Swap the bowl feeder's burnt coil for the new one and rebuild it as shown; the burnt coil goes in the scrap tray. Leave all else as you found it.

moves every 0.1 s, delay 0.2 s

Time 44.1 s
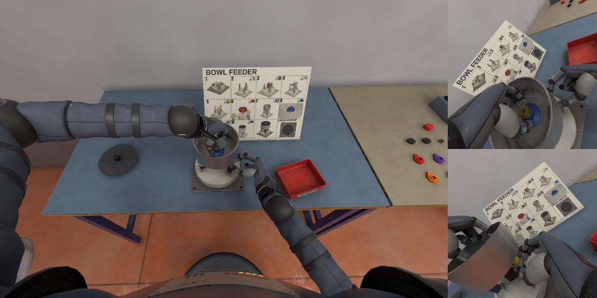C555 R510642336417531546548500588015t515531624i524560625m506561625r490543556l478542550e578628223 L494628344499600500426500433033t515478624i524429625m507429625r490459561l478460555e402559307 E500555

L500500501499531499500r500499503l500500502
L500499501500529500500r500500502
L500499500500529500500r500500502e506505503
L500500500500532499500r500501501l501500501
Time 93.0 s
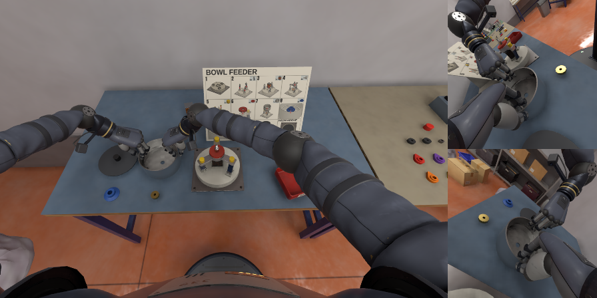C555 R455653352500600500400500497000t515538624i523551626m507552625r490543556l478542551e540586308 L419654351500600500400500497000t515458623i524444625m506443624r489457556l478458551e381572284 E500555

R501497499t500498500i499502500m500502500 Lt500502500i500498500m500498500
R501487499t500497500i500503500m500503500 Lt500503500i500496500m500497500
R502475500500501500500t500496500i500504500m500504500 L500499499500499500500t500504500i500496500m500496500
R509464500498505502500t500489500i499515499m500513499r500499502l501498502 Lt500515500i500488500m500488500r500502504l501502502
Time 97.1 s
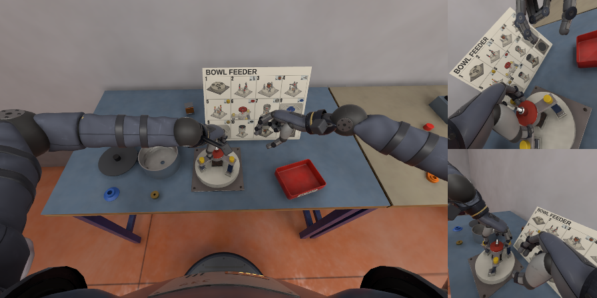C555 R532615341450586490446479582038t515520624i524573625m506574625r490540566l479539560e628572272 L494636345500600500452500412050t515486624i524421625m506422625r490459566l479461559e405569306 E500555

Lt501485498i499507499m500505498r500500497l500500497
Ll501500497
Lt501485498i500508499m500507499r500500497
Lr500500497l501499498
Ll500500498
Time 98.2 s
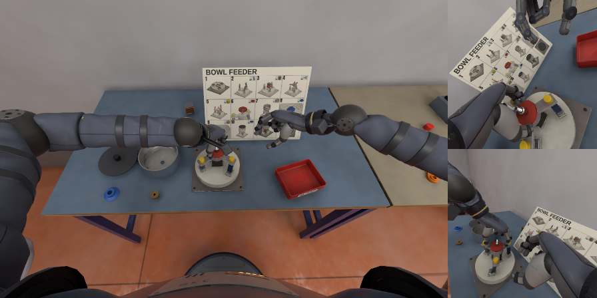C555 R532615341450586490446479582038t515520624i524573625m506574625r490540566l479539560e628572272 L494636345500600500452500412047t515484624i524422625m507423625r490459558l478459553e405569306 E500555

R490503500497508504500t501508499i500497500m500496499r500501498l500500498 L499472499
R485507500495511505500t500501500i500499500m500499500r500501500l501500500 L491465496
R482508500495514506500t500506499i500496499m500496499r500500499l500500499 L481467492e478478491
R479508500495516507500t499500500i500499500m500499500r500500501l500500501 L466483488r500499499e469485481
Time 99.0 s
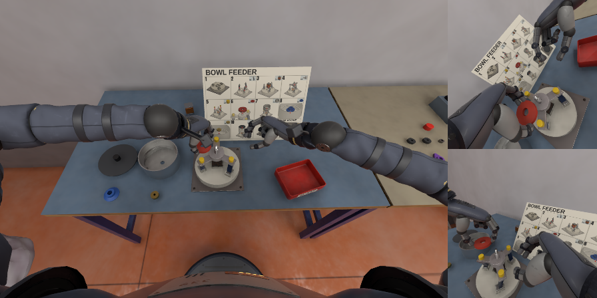C555 R519620342436577499480485597029t515525624i524569625m506569625r490540566l478539560e622586273 L475625338500600500452500412046t515484624i524422625m507423625r490457556l478459551e386560294 E500555

R480508501494516507500 L454521482e468500457
R480508500495516507500 L453521482e472498456
R480508500495516507500 L453522482e476498456
R480510500495515507500e471530494 L453521482e480495457
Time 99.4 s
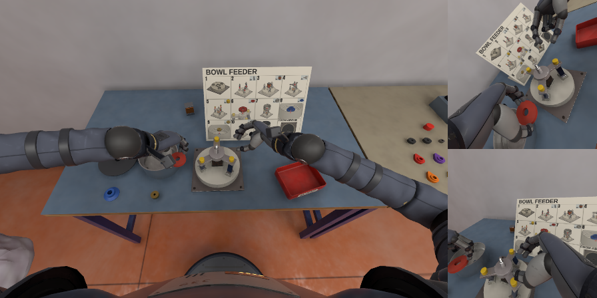C555 R510623342429569509505492600030t515524624i524569625m506569625r490540566l478539560e611601271 L454634330500600500452500412046t515484624i524422625m507423625r490457556l478459551e372560276 E500555

R481513501495513506500 L453522482
R480520502497508503500 L455524483
R479525504 L456526484
R483521504 L458530485
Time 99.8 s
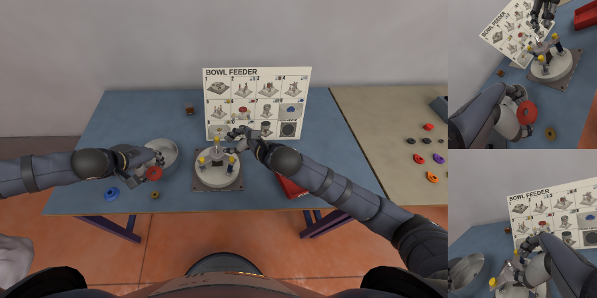C555 R501629343425564518523500597030t515524624i524569625m506569625r490540566l478539560e599613269 L434644322500600500452500412046t515484624i524422625m507423625r490457556l478459551e365558258 E500555

R488513502 L462534486
R495506501 L473535489
R499502501 L485533494
L494525498
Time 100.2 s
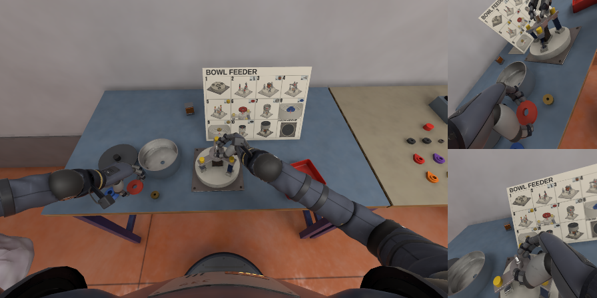C555 R495635344426564518524500597030t515524624i524569625m506569625r490540566l478539560e593617268 L419656316500600500452500412046t515484624i524422625m507423625r490457556l478459551e364559251 E500555

L499515500
L500506501
hold
Rm500502500 L500500500
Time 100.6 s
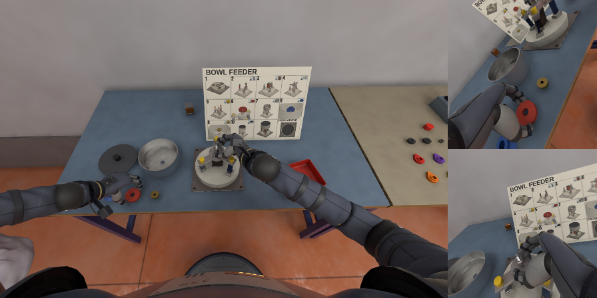C555 R495635345426564518524500597030t515524624i524569625m506568625r490540566l478539560e593617268 L416666315500600500452500412046t515484624i524422625m507423625r490457556l478459551e364562253 E500555

hold
Rt500503500i500496500m500496500 Lt500490499i499506500m500505499
Rt500504500 L500500500500499500500t500496500i500502500m500502500
Ri500495500 L500499500t500501500i500499500m500499500
Rt500503500i500495500m500495500 Lt500502500i500498500m500498500
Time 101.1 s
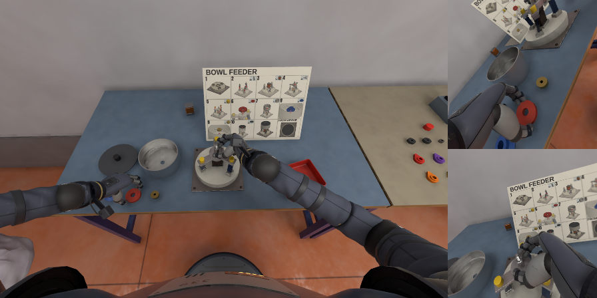C555 R495635345426564518524500597027t515525624i524568625m507568625r490540566l478539560e593617268 L416666316500600500452500412047t515484624i524422625m507423625r490457556l478459551e364562253 E500555

Rt500503500i500495500m500495500 L501497500t500503500i500496500m500496500
Rt500503500i500495500m499495500 L502487500t500504500i500496500m500496500
Rt500503500i500495500m499495500 L505476502t500505500i500496500m500495500r500500503l500501504
Rt500503500i500495500m499495500 L519470506500499500500i499497500r500501504l500501503
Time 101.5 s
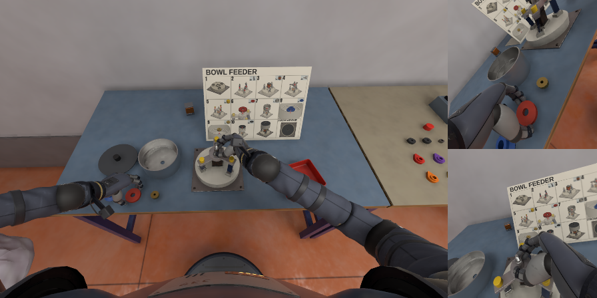C555 R495635345426564518524500597018t515529624i524562625m507563625r490540566l478539560e593617268 L417664315500600500453500412053t515487624i525419625m507420625r490457556l478459551e364561252 E500555

R500501499t500504500i500495500m500495500 L533470510500498500500r500502507l501502506e501495511
Rt500501500i500499500m500495500 L541471514500497500500r500501504l500500503
Rt500503499i499497499m500498499 L544473516500497500500r500499504l500500503
Rt501510497i498495498m499496497r500500498l500500498 L546477515500497500500r500500502l500500502
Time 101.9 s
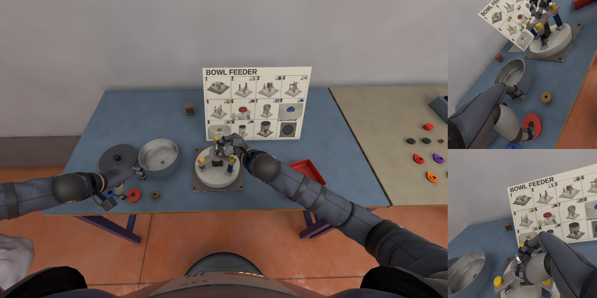C555 R495635345426564519524499597012t515531624i524558626m506559626r490540566l478539560e593617268 L426652319500600500455500411061t515491624i524415625m507416625r490459561l478460556e365559256 E500555

Rt501517495i498492497m499494496r500500497l501500497 L546479515500496500500r500500502
Rt501517495i498492497m499493497 L546480515500496500500
Ri499491497m500492497r500500497l501501497 L547480515500496500500r500501501l501500501e523508544
Rr500500497 L548482516500496500500r500501501
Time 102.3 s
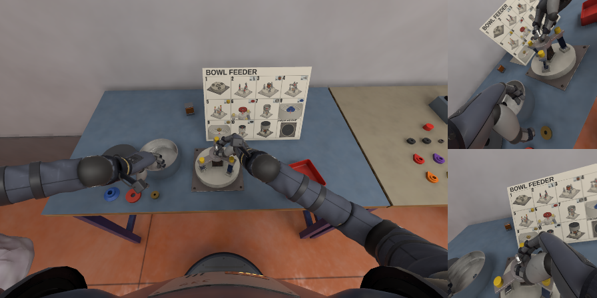C555 R495635345426564518524500597009t515533624i523557626m506558625r490540563l479539557e593617268 L449641326500600500461500408061t515491624i524415625m507416625r490459564l478460558e371564271 E500555

Rl501500498 L548484516500496500500r500501501
Rr500500497l500500498 L548487516500497500500l500501501
L546490515500497500500e537506539
Rm499493497r500501497l500500498 L536493511e532502530
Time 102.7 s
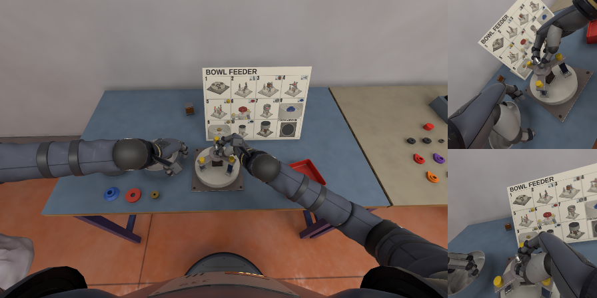C555 R495635344426564518524500597009t516533624i524557626m507558625r490540561l479540555e592617268 L467634332500600500465500406061t515491624i524415625m507416625r490460565l479460559e384567290 E500555

Rt501513496i498492497m499494498l500501498 L525496507500499500500
Rt501512496i498493497m499495498 L512499504500499500500
Rt501513496i498492497r499501498
Rt501515495i498491497m500494498l500501499
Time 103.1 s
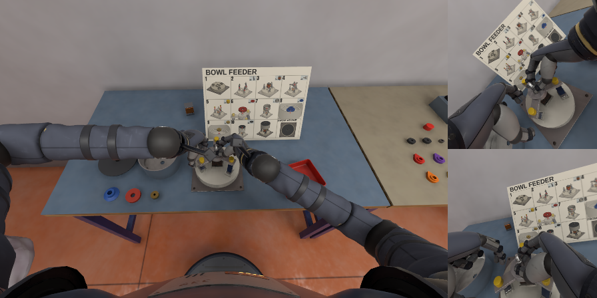C555 R495635344426564518524500597009t515533624i524557626m506558625r491541557l479540552e592617268 L481632337500600499468499405061t515491624i524415625m507416625r490460566l479461560e394568300 E500555

Rt501516495r499501499
Rr500502499 L500501500t500495500i500505500m500504500
R500504500m499493497 L500508500t500488500i500512500m500512500
R500507500 L500515500t500488500i500512500m500512500
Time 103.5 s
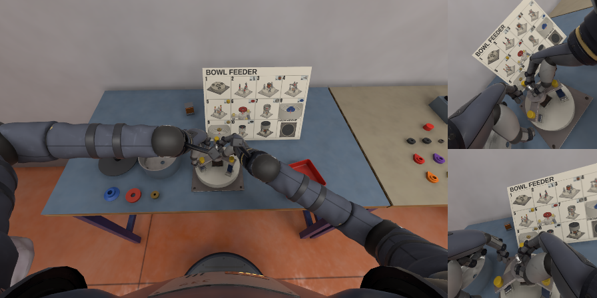C555 R495635345426564518524500597009t515533624i524557626m507558625r490542556l478541551e592617268 L481632337500600500468500405060t515491624i524416625m507416625r490460566l479461560e394568300 E500555

R500509500 L500515500t500489500i500510500m500510500
R500512500 L500512501t500497500i500502500m500501500
R500514500 L500507501i500502500m500503500
R500516500 Lt500499500i500502500
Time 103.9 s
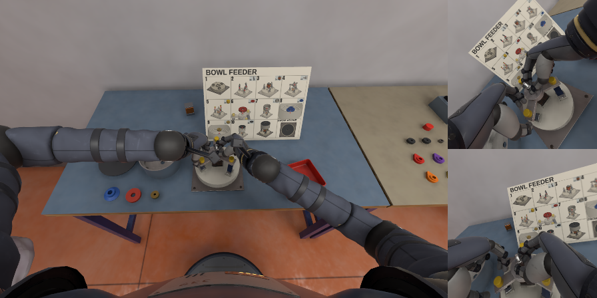C555 R495635345425563519524499597009t516533624i524556626m506557624r490543556l478541551e592617268 L481637337500600500468500405035t515478624i524428625m507428625r490460566l479461560e395572300 E500555

Lt501492498i500505499m499506498r500500498l500499498
Lt500498500i500501500m500501500r500500501l500499500
Lt501492498i500504499m500504499r500500499l500500499
Lt500502501i500499501m500498501r500500501l501500501
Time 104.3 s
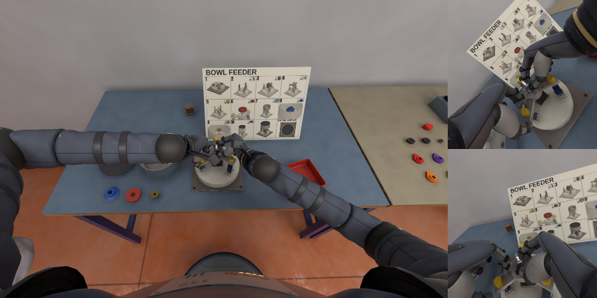C554 R495635346425563520523498597009t516533624i524556626m506557624r490543556l478541551e592618268 L481638337500600500468500405027t515474623i524432625m506432624r490460565l478461559e395572300 E500555

hold
hold
L500501503i500499500
L500501504
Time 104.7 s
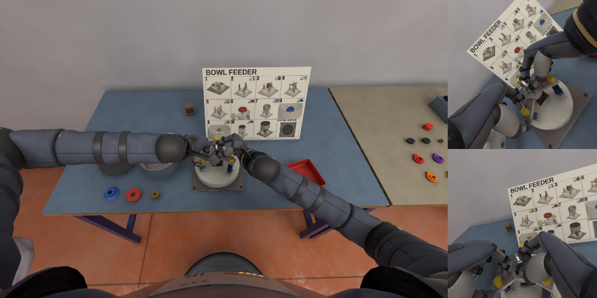C554 R495635346425563520523498597009t516533624i524556626m506557624r490543556l478541551e592618268 L481638337500600500468500405030t515475624i524431626m506431625r490460566l479461559e395572300 E500555

L500501504
hold
hold
Lt500497500i500503500m500502500
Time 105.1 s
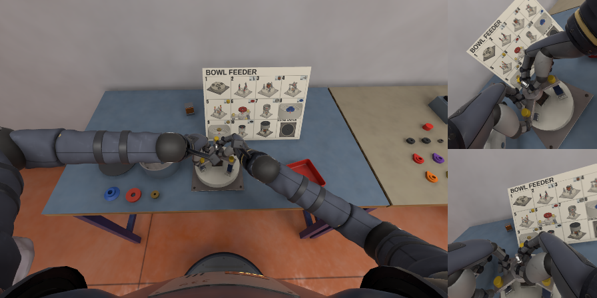C554 R495635346425563520523498597009t516533624i524556626m506557624r490543556l478541551e592618268 L481638338500600500468500405030t515476624i524430626m506430625r490460566l479461559e395572300 E500555

Lt500495500i500506500m500505500
Lt500495500
Lt500495500i500506500m500505500
Lt500496500i500506500m500505500
Lt500496500i500506500m500505500
Lt499496500i500506500m500505500
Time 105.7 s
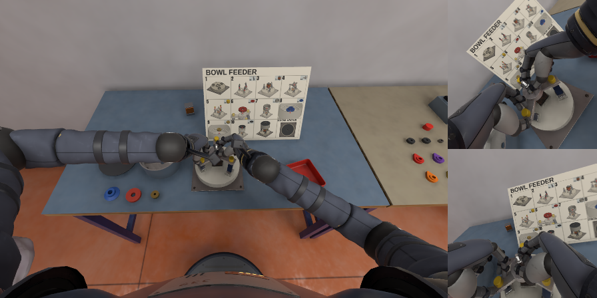C554 R495635346425563520523498597009t516533624i524556626m506557624r490543556l478541551e592618268 L481638338500600500468500405016t516469624i524438626m506437625r490460566l479461559e395572300 E500555

Lt499500500i500502500m500505500
L499502502500500500500m500505500
L499502502t500495498i499505498m500501499
Lt501486496i498509497m500504497r500500498l500500498
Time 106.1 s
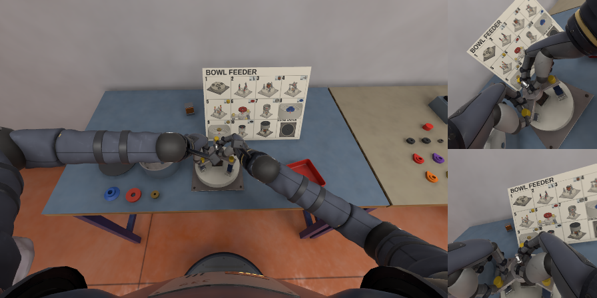C555 R495635345425563519523498597009t516533624i524556626m506557624r490543556l478541551e592618268 L481638338500600500468500405012t515469625i524441626m506442626r490460566l479461559e395572300 E500555

Lt502480493i498511496m500506496r500500497
Lt502481494m500507497l500500497
Li498511496r500500497
Lm499507497r500500497l501500498
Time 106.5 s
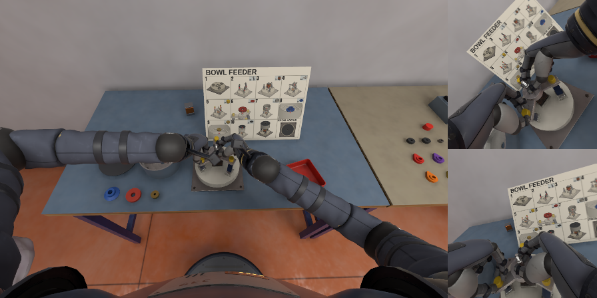C554 R495635346425563520523498597009t516533624i524556626m506557624r490543556l478541551e592618268 L481638338500600500468500405009t515466624i524442626m506442625r490460563l479461557e395572300 E500555

Lt502482494i497512496l501499498
L500500502t502481493m499508496r500500497l501499498
Ll500500498
L500499503t502481493r500499497l500500498
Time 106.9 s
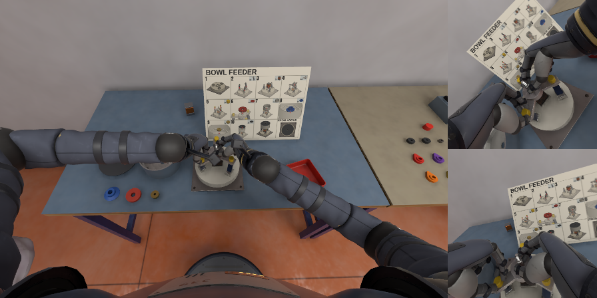C554 R495635346425563520523498597009t516533624i524556626m506557624r490543556l478541551e592618268 L481638337500600500468500405008t515466624i524442626m506442625r491460560l479460555e395572300 E500555

L499498503t503479492i497513495m500509496l500500498
L499497503t503478492i497514495
L500496502r499499499l500499499
L500495502r499499499l500499499
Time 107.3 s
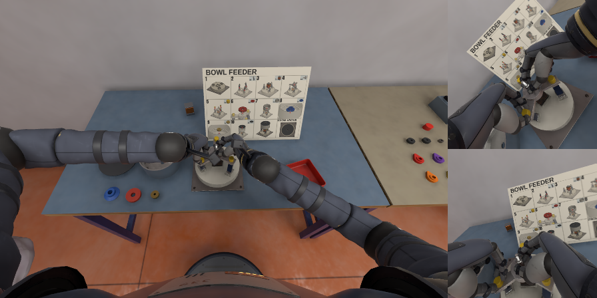C555 R495635345425563519523498597009t516533624i524556626m506557624r490543556l478541551e592618268 L481638337500600500468500405008t515466624i524442626m506443625r491459558l479460552e395572300 E500555

L500495502
L499497502
L500497502r500499499l500499499
L500495502
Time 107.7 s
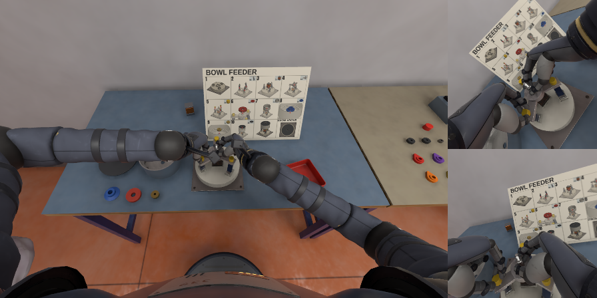C554 R495635346425563520523498597009t516533624i524556626m506557624r490543556l478541551e592618268 L481636338500600500468500405008t515465624i524442626m506442625r490458557l479459551e395571300 E500555

L500493502
L499495502
hold
hold
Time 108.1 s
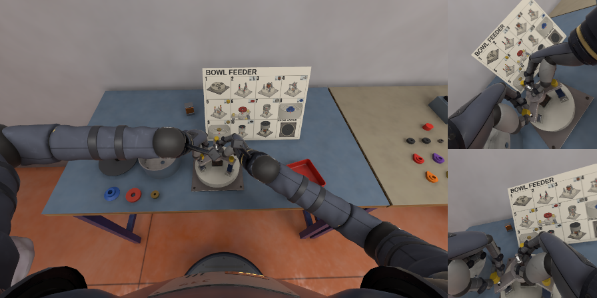C555 R495635346425563520523498597009t516533624i524556626m506557624r490543556l478541551e592618268 L481633338500600500468500405008t515465624i524442626m506442625r490458556l478458551e394570300 E500555

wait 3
L500502502
hold
hold
R501511499 L492497494
R501508499t501520493i498490496m499491497 L483495486e483492488
R500504500t502521492i497489495 L474502478
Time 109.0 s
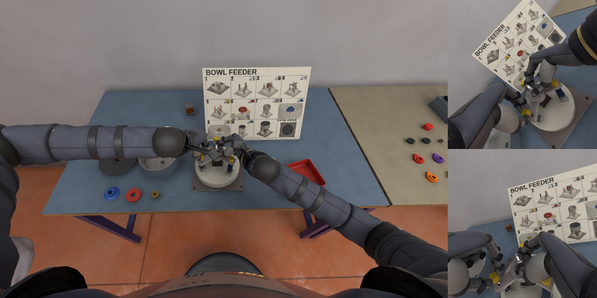C555 R495635345425563519523498597009t516533624i524556626m506557624r490543556l478541551e592618268 L479632335500600500468500405008t515465624i524442626m506442625r490458556l478458551e393569299 E500555

R500501500 L469514472
R500500499m499490496 L471529473
L477540478
L481546481e490516479
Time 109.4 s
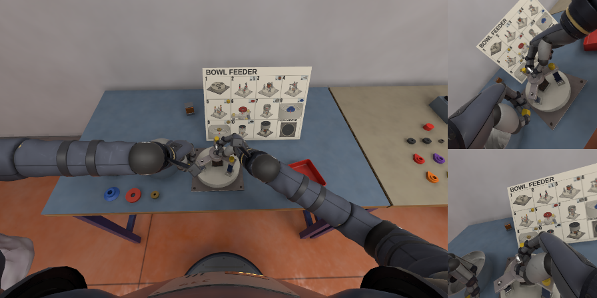C555 R495635345426564518524499597009t515533624i523556625m506557624r490543556l478541551e592617268 L468638325500600500468500405008t515465624i524442626m506442625r490458556l478458551e383570287 E500555

L483547483e494515483
L488543488e498516488
L493536493e502516493
L497526497e504512497
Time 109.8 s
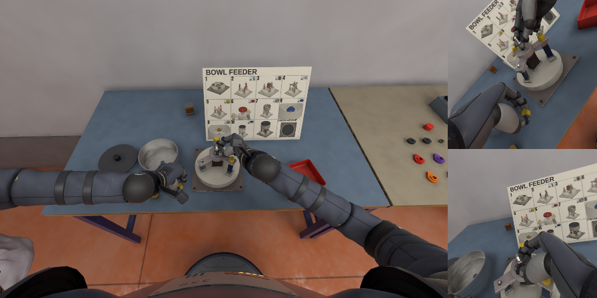C555 R495635344426564518524500597009t515533624i523556625m506557624r490543556l478541551e592617268 L460659318500600500468500405008t515465624i524442626m506442625r490458556l478458551e380577280 E500555

L499516500e503507499
L500507500
hold
hold
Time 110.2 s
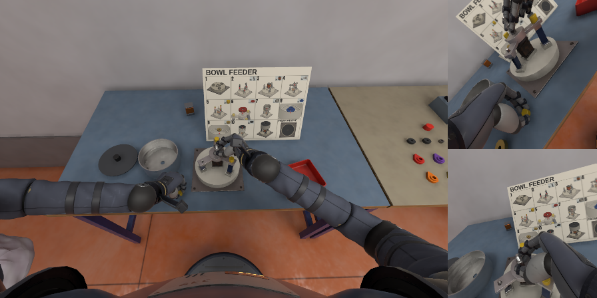C555 R495635344426564518524500597009t515533624i523556625m506557624r490543556l478541551e592617268 L460665317500600500468500405008t515465624i524443626m506442625r490458556l478458551e381581279 E500555

Rt502516495i499492497m500492497 Lt501484495i498510496m500507497
R501500501500499500500t501505499i500497499m500497499 Lt500494499i499504499m500502499
Rt500499500i500501500m500501500 Lt500501500i500499500m500499500
R501498500t500498500i499502500m500502500 L500499500t500502500i500498500m500498500
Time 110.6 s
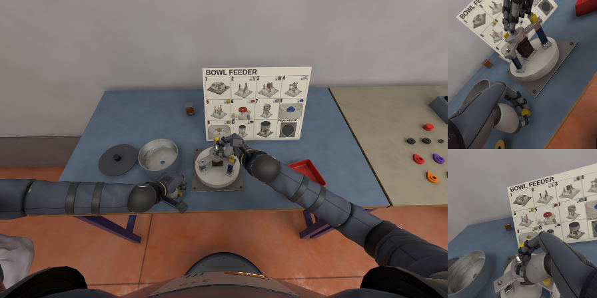C555 R495635345426565518523500597010t515532624i524557625m506557624r490543556l478541551e593617268 L460665317500600500468500405009t515466625i524442626m506442625r490458556l478458551e381581279 E500555

R508489498500501501500t500497500i499503500m500504500e509495502 L501488500t500503500i500497500m500497500
R515480496500500500500t500496500i500504500m500504500 L502476501500499499500t500504500i499496500m500496500
R518479494500497496500t500492500i500511500m500509501r500498504l500500503 L504471504500497495500t500510499i499488499m500489500r500500503l500502503
R515483494501495492500t500494500i500510500m500508501r500499503l500499503 L505472506500494490500t500507499i499490499m500491500r500501504l500501503
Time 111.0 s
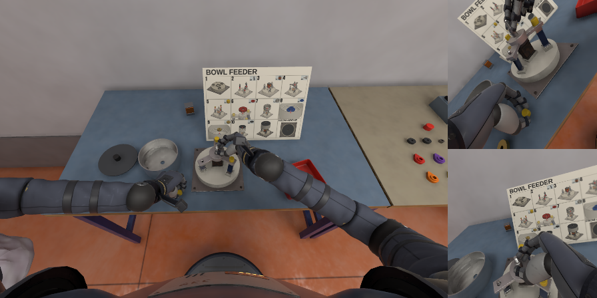C555 R500629343426565517523499597018t515529624i523561626m506562624r490543556l478541551e597614269 L460658317502600500469501405017t515470625i524438626m506438625r490458556l478458551e379579278 E500555

R509490496501493488500i500507500r500498507l501498506 L506472509500491487500t500505500i500493499r500502507l501502506
R504496498501491486500m500503500r500499504l500499503 L507473510499490485500i500499500r500500504l500501504e493490494
R502499499501490485500r500500504l500500503 L508474510500490484500r500500504l500500503e494492494
R501499498500489485500r500500502l500500502 L508474510500491485500r500500502l500500502
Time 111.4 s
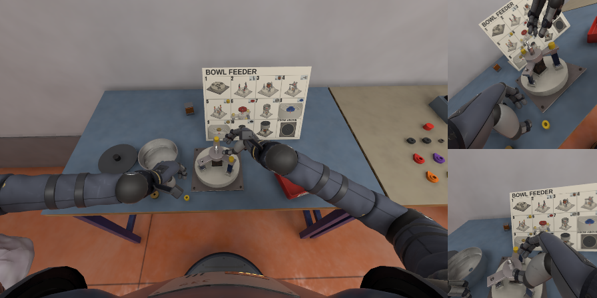C555 R504626341438577511511495599031t515524624i523570626m506569625r490541562l478540556e602608274 L464646322522598501483505402032t515477624i524430625m506430625r490459562l478460557e376575276 E500555

R501500498500490485500r500500502 L509475510500491485500r500500502
R502500498501490484500r500500502 L510477511500490485500r500500502
R501500497501490484500r500500502l501500501 L512481512500490485500l501500501
R500501497501490485500r500499501 L514483515500490485500r500501501
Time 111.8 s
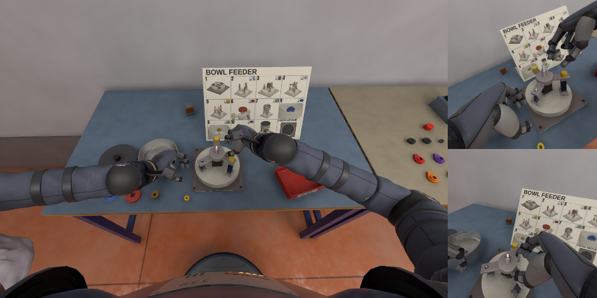C555 R505627340457590504494493600032t515523624i523570626m506570625r490541565l478540558e602601282 L469635326542590506499507400031t515477624i524430626m506430625r490459565l478460558e374573273 E500555

R500502498501490485500r500499501e495487518 L516486517499490485500r500501501
R501502498501490485500l500499501 L518489518499491484500l500501501
R500502498501490485500 L519491520500491484500
R499502498501490485500 L520493520500490485500e514516510
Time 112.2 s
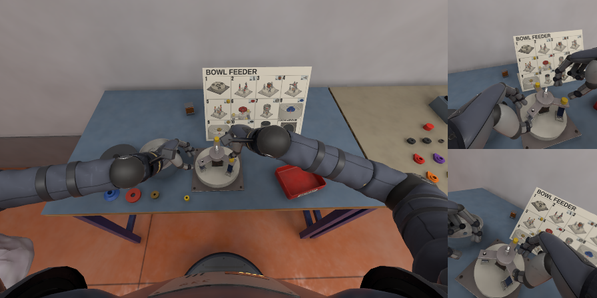C555 R506628339478598500478495597032t515523624i523570626m506570625r490540566l479539559e600596290 L477629334561578512515504401031t515477624i524430626m506430625r490460566l479461559e377577275 E500555

R499503497501490485500 L520496518500490486500
R501506498501491486500 L521501517500492488500
R501515498500495491500 L521513513500495493500
R502522498 L520522509501498497500
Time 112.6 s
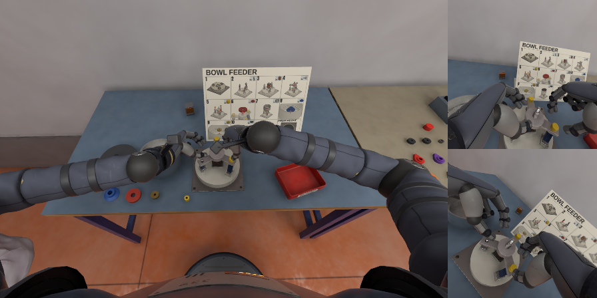C555 R507631338499600500464499593032t515523624i523570626m506570625r490540566l479539560e596593296 L487628343573565521528500404031t515477624i524430626m506430625r490460566l479461560e383586279 E500555

R501521498 L516520505
R500514499 L512512502
R500506499 L506505501
L501502500
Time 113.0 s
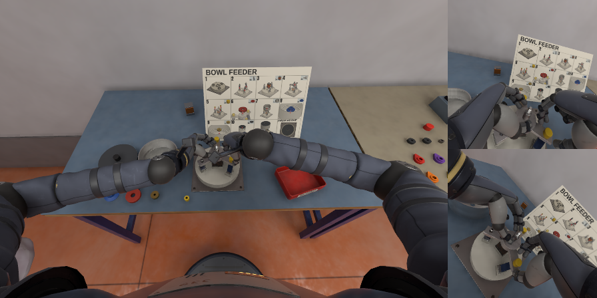C555 R507638338500600500464500593032t515523624i523570626m506570625r490540566l479539560e595595294 L493635345574564522528500404031t515477624i524430626m506430625r490460566l479461560e390594281 E500555

R500500500 Lm501500501e500497503
hold
Lm500500501
Rt500504500i500495500m500496500 Lt500495500i500505500m500504500
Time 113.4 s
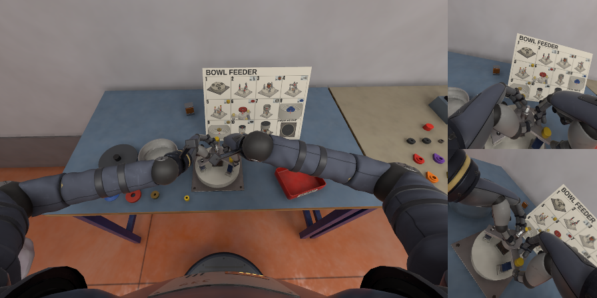C555 R507638338500600500464500593032t515523624i523570626m506570625r490540566l479539560e595596294 L493635345574564522529500404031t515477624i524430626m507431625r490460566l479461560e391593282 E500555

Rt500505500i500494500m500495500 Lt500494500m499505500
Rt500505500i500494500m500495500 Li500506500
Rt500504500i500494500m500495500 Lt500495500i500506500m499505500
Rt500504500i500494500m500495500 Lt500496500i500506500m500505500
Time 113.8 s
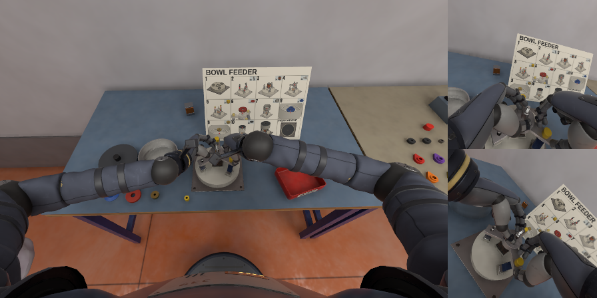C555 R507638338500600500464500593021t515528624i523564626m506565625r490540566l479539560e595596293 L493635345574564522529501404021t515471625i524436626m506434625r490460566l479461560e391593282 E500555

Rt500504500i500494500m500495500 Lt500495500i500506500m500505500
Rt500504500i500494500m500495500 Lt500501500i500506500m500505500
Rt500505500i500498499m500495500 Li500506500m500506500
Rt500499500i500499499m500495500 Li500503500m500506500
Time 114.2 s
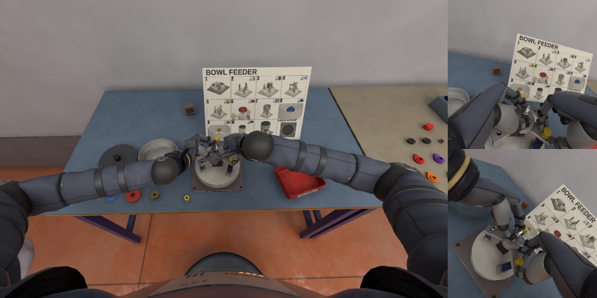C555 R507638338500600500464500593013t515531625i524559626m506559626r490540566l479539560e595596294 L493635345574564522528500404014t515470625i524443626m507439626r490460566l479461560e391593282 E500555

Rt500506498i499495498m500498498 Li500501499m500506499
Rt501514495i499490497m500495496r500500497l500501498 Lm500506499
Rt502519494i498490497m499494496l501500497 L500504499t500497499i500503499m499501499
Rr500500497l501501497 L500507499t501488497i499507498m499504498r500500499l500500499
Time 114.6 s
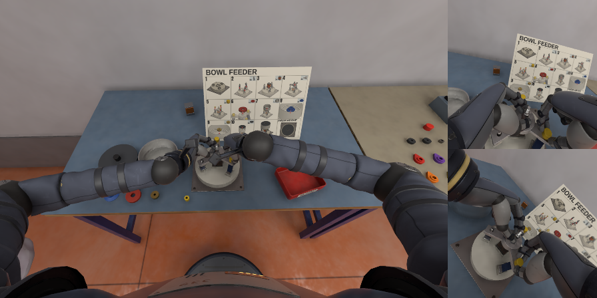C555 R507638338500600500464500593011t515532624i524557626m506558625r490540565l479539559e595596293 L493635345574564522529500404013t515472625i524444626m507444626r490460566l479461560e391593282 E500555

Rt502516495i498491497r500500497l501501497 L500510499t502480494i498511497m499508496r500500497l501500497
Rt502516495i498490497r500500497 L500512499t503475491i497512495m499511495
Ri498489496m500493497r500500497l500500498 L500514499r500500497l501499497
Rr500500497l500500498 L500515499r500500497l501499497
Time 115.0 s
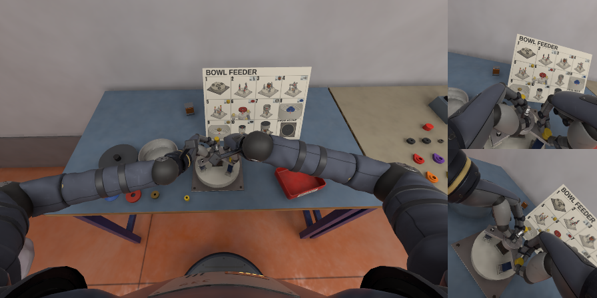C555 R507638338500600500464500593009t515534624i524558626m506558625r490540561l479540555e595596294 L493636346574563523528502404009t515469624i525446626m507444624r490460564l479461557e391594282 E500555

Rt502517495m500492497l500500498 Lt502477492r500500497
Rt502518494i497489496m500491496r500501497l500501498 Lr500500497l500500498
Rt503520492i497487495m500490495l500501498 Lr500500497l500500498
Rt503521492
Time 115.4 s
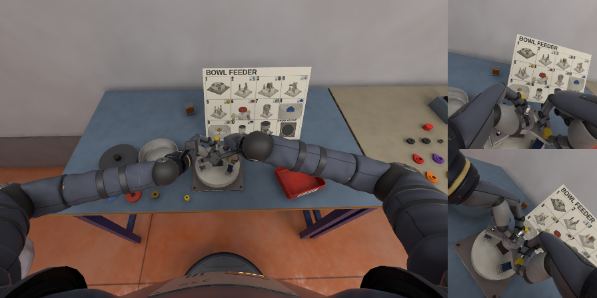C555 R507638338500600500464500593009t515534624i524557626m506558625r490540558l479540553e595596294 L493636346574563523528502404009t516469624i524446625m508445624r490460560l479460554e391595282 E500555

Rr499501499l500501499 Lr500499498l500499498
R500500502l500501499
R500498502
Rr500502499 Lr499499499l500499499
R500497502
R500496501
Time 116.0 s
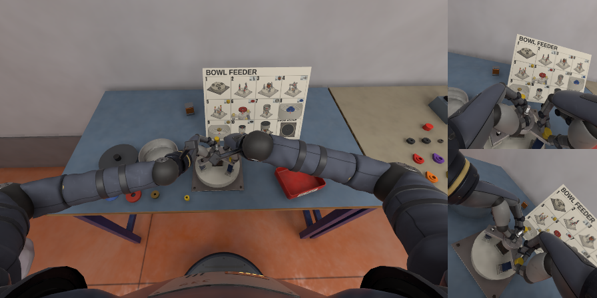C555 R508638338500600500464500593008t515534624i525557626m506558625r490542556l478542551e595596294 L493636346574563523528502404009t516469624i524446625m508445624r490459557l479459552e391594282 E500555

R500495501 Lr500499499
R500494502
R500498502
R500498502
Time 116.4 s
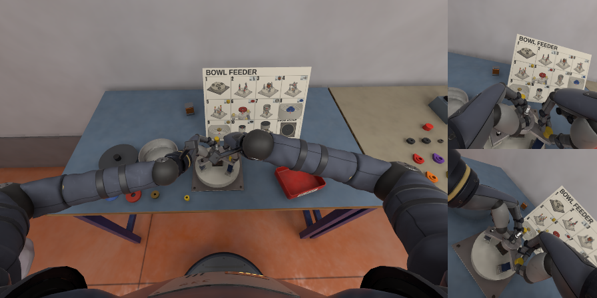C554 R507636338500600500464500593008t515534624i525557626m506558625r490543556l478542551e595595295 L493636346574563523528502404009t516469624i524446625m508444624r490458556l478458551e391595282 E500555

R500497502
R500494502
R500493502
R500495502
